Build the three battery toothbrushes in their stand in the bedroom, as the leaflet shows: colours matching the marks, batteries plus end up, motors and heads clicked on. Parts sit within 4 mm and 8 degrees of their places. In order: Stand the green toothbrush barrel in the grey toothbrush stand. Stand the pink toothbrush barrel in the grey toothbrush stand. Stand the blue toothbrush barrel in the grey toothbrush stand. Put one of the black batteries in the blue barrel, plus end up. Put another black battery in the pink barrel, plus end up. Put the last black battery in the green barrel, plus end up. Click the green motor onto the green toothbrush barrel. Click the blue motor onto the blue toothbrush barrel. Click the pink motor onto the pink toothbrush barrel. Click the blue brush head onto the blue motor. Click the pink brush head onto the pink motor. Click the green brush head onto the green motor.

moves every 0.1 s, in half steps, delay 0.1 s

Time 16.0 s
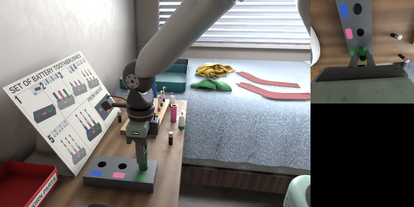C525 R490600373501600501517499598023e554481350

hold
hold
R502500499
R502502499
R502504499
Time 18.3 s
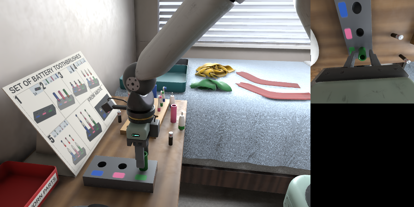C525 R490600372501600501517499598042e554480349

R501442506
R508426521
R513422538
R522436565
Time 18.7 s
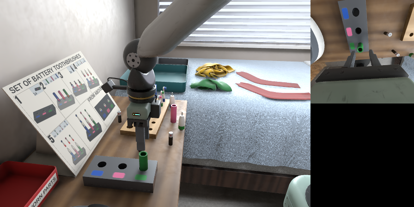C525 R492584377500600501517499598042e562476348

R530456586
R537480596
R538498597
R535512601
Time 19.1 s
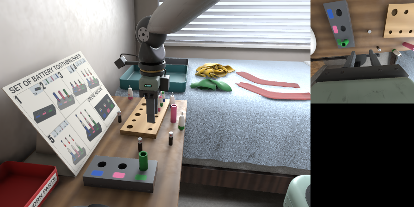C525 R499579397501600500517499599042e565476354

R536518603
R536520603
R535520601
R535522601
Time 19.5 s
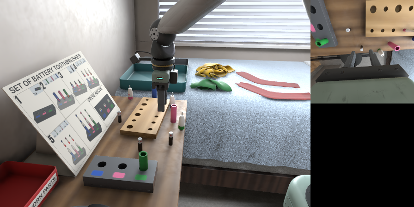C525 R506583420501600500517500598042e563480365

R534522599
R533522596
R532522589
R526524574
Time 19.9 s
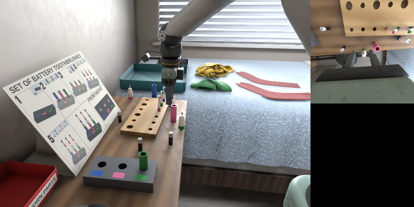C525 R513588441501600500517500598042e561487377

R520524557
R514522536
R508520521
R504516507
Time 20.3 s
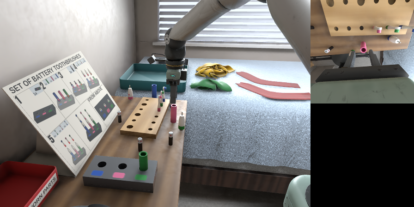C525 R517593451501600500517500598042e560492384

R501512502
R500506500
R500504500
hold
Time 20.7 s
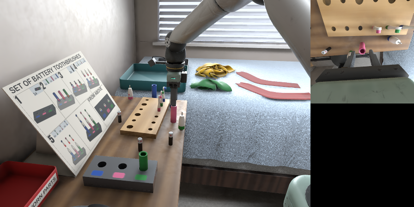C525 R517595451501600501517499598042e560492384

hold
hold
R500510500
R500520500
R501532502
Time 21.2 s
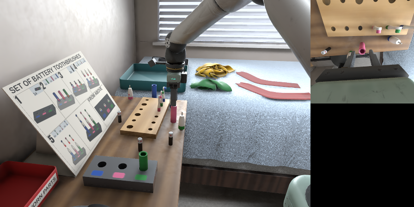C525 R517596451501600501517499598042e559493385

R501536502
R500530500
R499520498
R499514498
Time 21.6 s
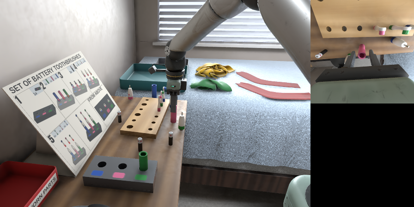C525 R517603451501600501517499598042e558496387

R500510500
R500504500
hold
R500500500500500500460
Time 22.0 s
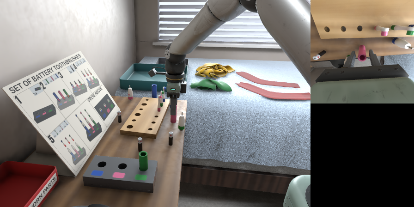C525 R517604451501600501517499598042e558496387

R500500500500500500460
R500500500500500500460
hold
hold
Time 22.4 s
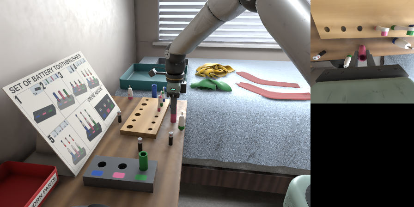C525 R517605451501600501517499598022e558496387

hold
R500488500
R498476496
R491468482
R480466465
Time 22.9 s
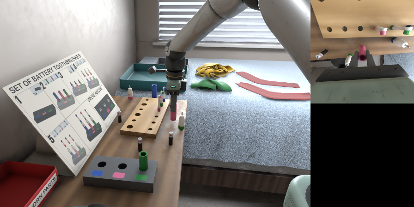C525 R515599448501600501517499598022e558494385

R468466446
R459470431
R453476421
R450480415
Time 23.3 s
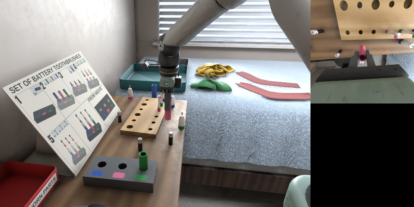C525 R508594435501600501517499598022e558488375

R449482412
R448486410
R450488411
R453490412
